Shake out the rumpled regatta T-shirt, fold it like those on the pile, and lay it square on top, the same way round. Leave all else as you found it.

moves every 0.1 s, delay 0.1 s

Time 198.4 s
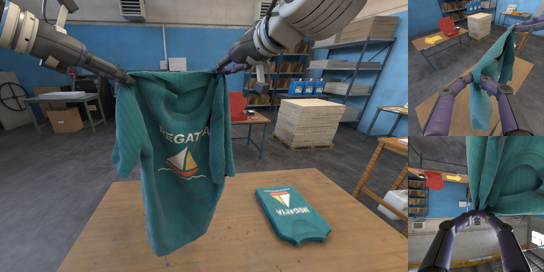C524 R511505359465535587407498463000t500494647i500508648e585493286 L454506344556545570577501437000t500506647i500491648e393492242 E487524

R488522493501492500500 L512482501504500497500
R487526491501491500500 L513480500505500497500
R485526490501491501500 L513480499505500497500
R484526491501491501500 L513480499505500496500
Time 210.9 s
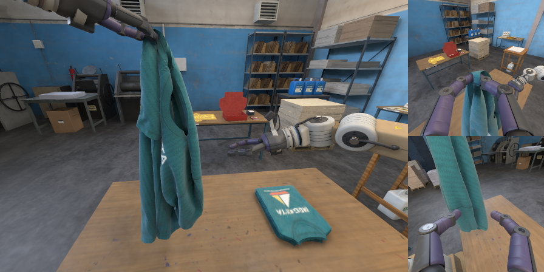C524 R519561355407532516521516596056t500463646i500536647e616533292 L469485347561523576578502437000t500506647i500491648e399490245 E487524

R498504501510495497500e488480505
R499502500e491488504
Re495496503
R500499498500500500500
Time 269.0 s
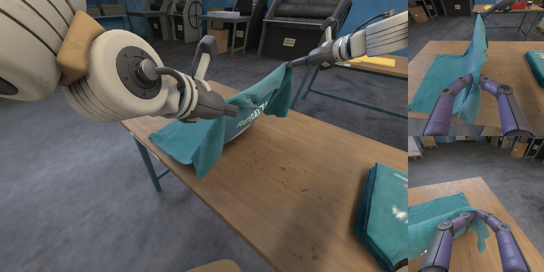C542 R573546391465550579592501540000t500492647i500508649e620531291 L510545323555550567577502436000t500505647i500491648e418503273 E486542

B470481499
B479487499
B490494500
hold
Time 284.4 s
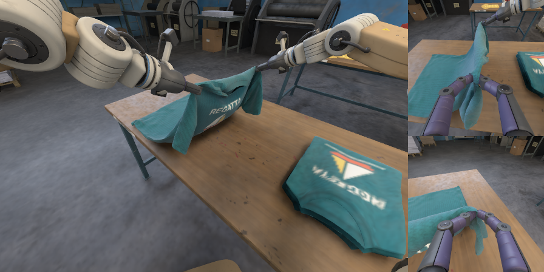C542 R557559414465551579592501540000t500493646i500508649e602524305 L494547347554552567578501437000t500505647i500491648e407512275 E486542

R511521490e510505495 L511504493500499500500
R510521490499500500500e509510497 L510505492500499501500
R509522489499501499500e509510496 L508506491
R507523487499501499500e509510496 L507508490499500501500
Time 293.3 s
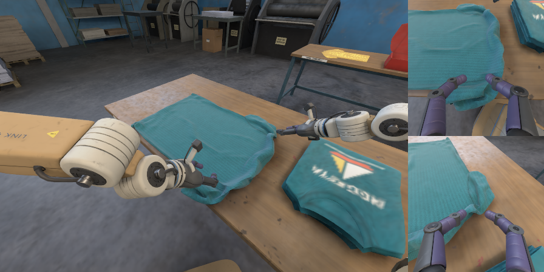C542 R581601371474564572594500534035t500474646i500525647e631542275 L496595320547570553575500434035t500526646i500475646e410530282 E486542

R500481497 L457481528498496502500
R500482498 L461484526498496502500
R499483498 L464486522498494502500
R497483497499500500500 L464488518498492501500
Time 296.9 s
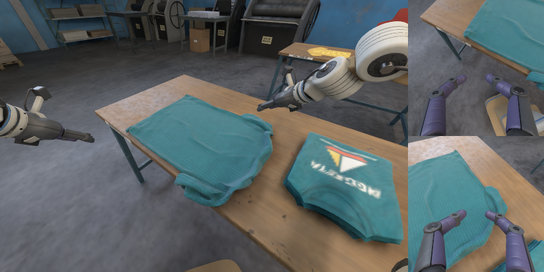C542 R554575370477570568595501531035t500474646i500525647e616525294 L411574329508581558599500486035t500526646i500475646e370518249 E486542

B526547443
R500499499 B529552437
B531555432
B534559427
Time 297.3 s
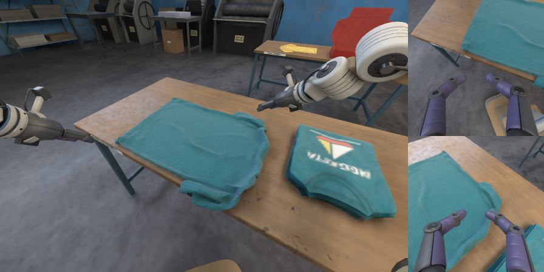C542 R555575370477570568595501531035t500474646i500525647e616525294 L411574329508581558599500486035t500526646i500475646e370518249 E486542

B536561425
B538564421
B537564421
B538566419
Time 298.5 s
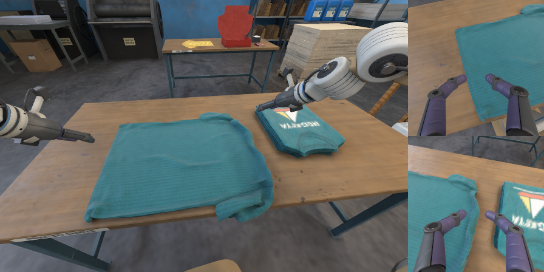C542 R555575369477570568595501531035t500474646i500525647e618525293 L412575329509581558599499486035t500526646i500475646e371518249 E486542

B519535458
B515528467
B511520475
B507513483
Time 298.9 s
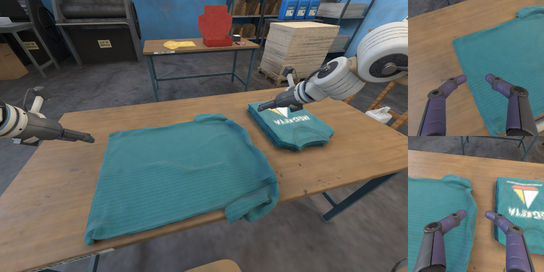C542 R555575369477570568595501531035t500474646i500525647e618525293 L412575328509581558599499486035t500526646i500475646e371518248 E486542

B503507492
hold
hold
hold
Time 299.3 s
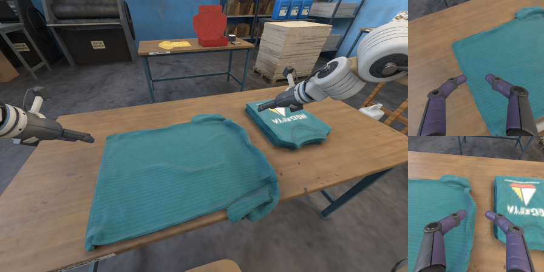C542 R555575369477570568595501531035t500474646i500525647e617525294 L411574329509581558599500486035t500526646i500475646e370518249 E486542

hold
hold
hold
E501501
E513512
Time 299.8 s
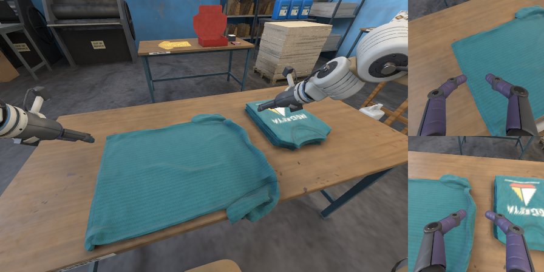C542 R555575369477570568595501531035t500474646i500525647e617525294 L411574329509581558599500486035t500526646i500475646e370518249 E486542

E535530
E555547
E557549
hold
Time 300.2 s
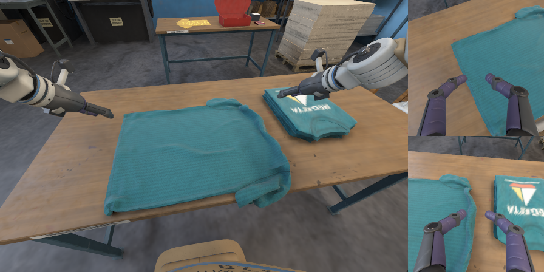C550 R578572359489570571599501514035t500474646i500525647e626522274 L430571344518581556595500469035t500526646i500475646e376515272 E496550

hold
hold
hold
hold
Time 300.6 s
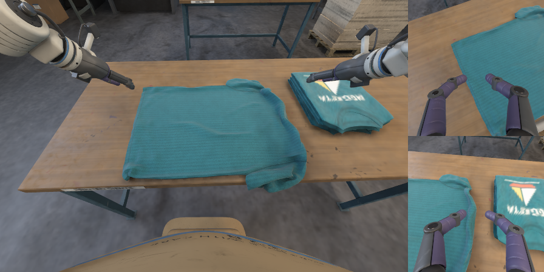C554 R587571354494570571600501508035t500474646i500525647e629520265 L438570349522581554593500463035t500526646i500475646e379513281 E500554

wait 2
R497501495499503501500t500498500i500503500 L499500496499497499500t500504500i500495500
R494503490498506502500 L499502492498493498500
R490504485496509503500 L500505488497489498500i500496500e506494503
R489506481495511504500 L502507486496486497500e509489503
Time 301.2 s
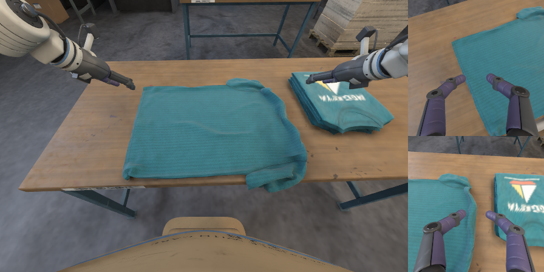C554 R586572351497571570600503502039t500472646i500528647e628519267 L438571347520582554595497469042t500530646i500471647e379512281 E500554

R489507480494512505500 L502508484495485497500e510486502
R489508480494513505500e487487513 L501508484495485497500e511486502
R489507481495512504500e484482512 L500507485495485497500e511486502
R488507481495512504500e483480511 L500507486495485496500e512487503
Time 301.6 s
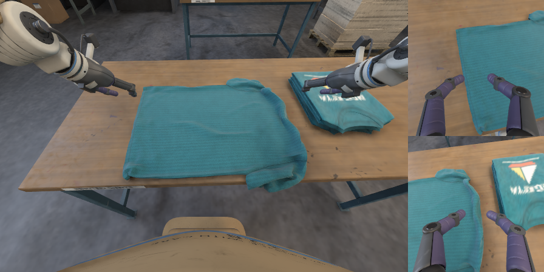C554 R581576343503577564598509484040t500472646i500528647e623514271 L438575341512584552599492490043t500530646i500470647e383506282 E500554

R490507480494513504500e483481510 L501507486495485497500e512491505
R491507480494513505500e483481509 L501508485495485497500e513491504
R491507481494513505500e482481508 L501509485495485497500e513490503
R489508481494512504500e480482508 L501508485495485497500e512492504
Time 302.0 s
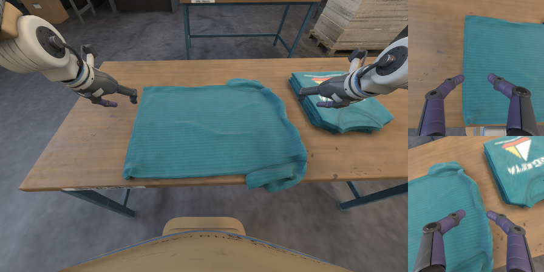C554 R578580335509581557593514466040t500472646i500528647e616506274 L438579336506588548598487513043t500530646i500470647e388502282 E500554

R489508481494512504500e480483508 L501508486495485497500e511496505
R489508481494513505500e481487508 L501508485495485496500e511495504
R490507482494513505500e482488507 L501507486496485496500e511492502
R489508481494512505500e481488506 L501507485495485497500e510494503
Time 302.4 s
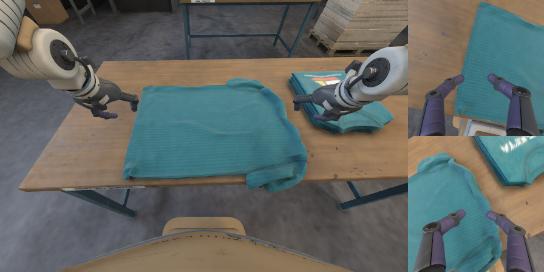C554 R574584327513586549584516448040t500472646i500528647e609499277 L438583330500590543592483535043t500530646i500470647e393499283 E500554

R490507481494512505500e483491506 L501507484495485497500e508498504
R490507481495512505500 L501507484495485497500
R490508481495512505500 L501508484495485496500
R490509482494513504500 L501508484495485496500
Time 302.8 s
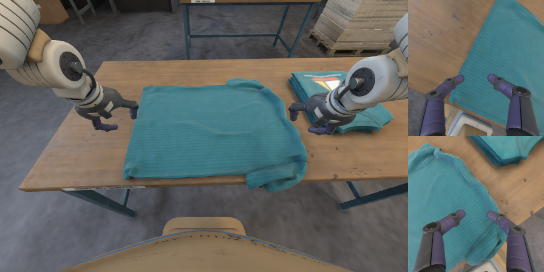C554 R569588320515591540572518433040t500472646i500528647e603497280 L438587324496593536582482555043t500530646i500470647e396499285 E500554

R489508482494512504500 L500508485495485497500
R489507482494512505500 L500507485495485497500
R490507481494512505500 L501507485495485497500
R490507480494513505500 L501507485495485497500
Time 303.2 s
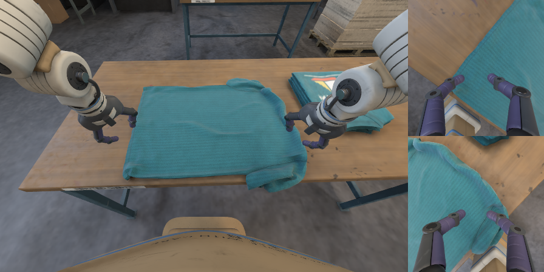C554 R565592312515594529558516420040t500472646i500528647e599497283 L438590318494596528567483573043t500530646i500470647e397500287 E500554

R490507480495512505500 L501507485495485496500
R491507481495512505500 L501507485495486496500
R491507481494512505500 L501507486496486497500
R490508481494513505500 L500507486495485497500
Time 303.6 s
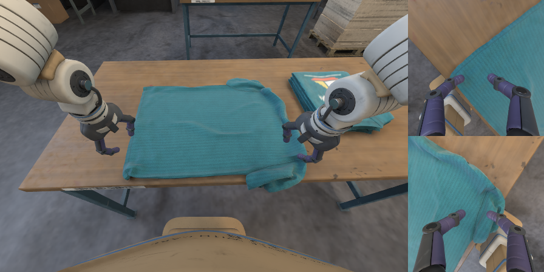C554 R561595304512597520541513410040t500472646i500528647e597498285 L438594312493598520549486586043t500530646i500470647e397502288 E500554

R489508481494512504500 L500507485495485497500
R488507481495512504500 L500507485495485496500e497506501
R489508481495512505500 L500508485495485496500e496505500
R489509481494513505500 L499508485495485496500
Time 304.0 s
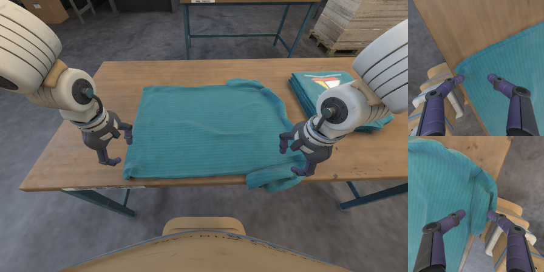C554 R556599296509599510524508403040t500472646i500528647e595500287 L438598306494599512528490596043t500530646i500470647e395504288 E500554

R489509481494513505500 L500508485495485497500
R490508481495512505500 L500508486496485497500
R492506484496509504500 L501507488496488497500
R494505488496508503500 L501505491497491498500
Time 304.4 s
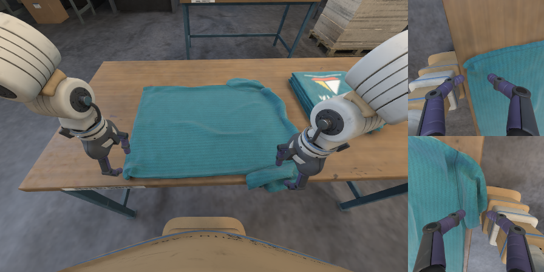C554 R552603288503600502506501400040t500472646i500528647e595504289 L438602300497600505506496600043t500530646i500470647e392508288 E500554

R497502493 L500502495498495499500
L500500497
hold
hold
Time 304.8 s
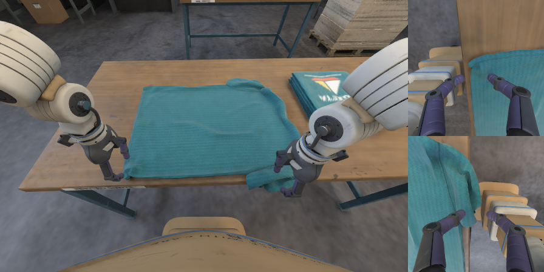C554 R550604286501600499501499400040t500472646i500528647e595504290 L438603298499600502500498600043t500530646i500470647e392509288 E500554

R500499499
hold
L501499500
R500500500
hold
R500499499
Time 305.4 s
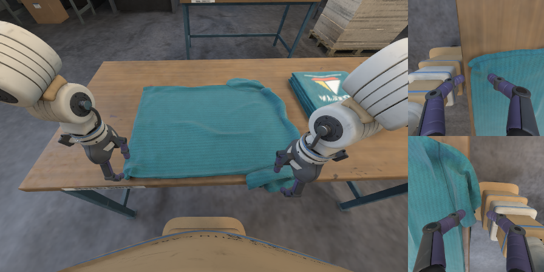C554 R550604286501600499501499400040t500472646i500528647e595505290 L438603298499600502500498600043t500530646i500470647e392509289 E500554

L500499499
hold
R500499500 L500499500
R500499501 L500499501 B498500500
R500499503 L500499503 B496500500
R500499504 L500498504 B495500500
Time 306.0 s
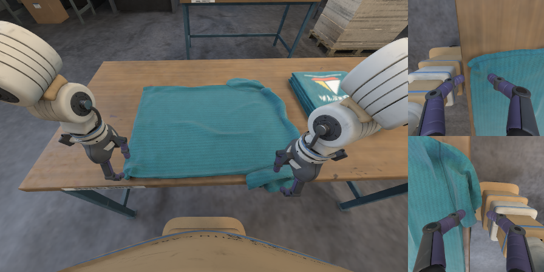C554 R550604287501600498501498400040t500472646i500528647e595505289 L438603299499600502500498600043t500530646i500470647e392509288 E500554

R500499506 L500498505 B493500500
R500499508 L500499508 B491500500
R500498509 L500499509 B489500500
R500498511 L500499511 B488500500
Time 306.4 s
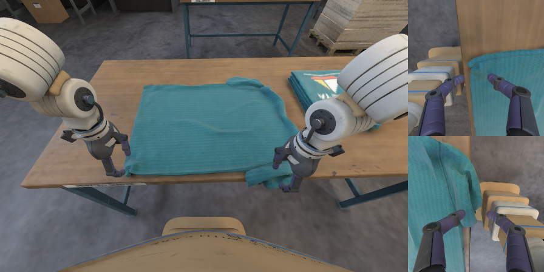C554 R550604290501600498501498400040t500472646i500528647e596505289 L438603302499600502500498600043t500530646i500470647e392509288 E500554

R499499512 L500499512 B486500500
R499499513 L500499513 B485499500
R500499514 L500499514 B484499500
R501499515 L500498515 B484500500
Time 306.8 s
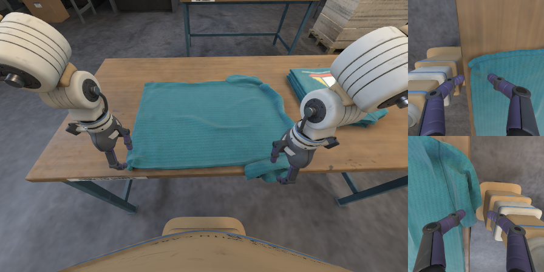C554 R550604296501600498501498400040t500472646i500528647e596506290 L438603307499600501500499600043t500530646i500470647e394510289 E500554

R500499515 L500498516 B484500500
R499499516 L499499516 B483499500
R499499515 L499499515 B483499500
R500498515 L500498515 B483500500
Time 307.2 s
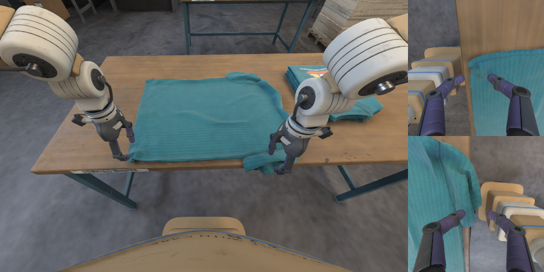C554 R550604302501600498501498400040t500472646i500528647e595508290 L438603314499600501500499600043t500530646i500470647e395511290 E500554

R500498515 L500499515 B483500500
R499499514 L499499514 B484500500
R499499513 L500499513e507498503 B486500500
R500499513 L500499513 B487500500
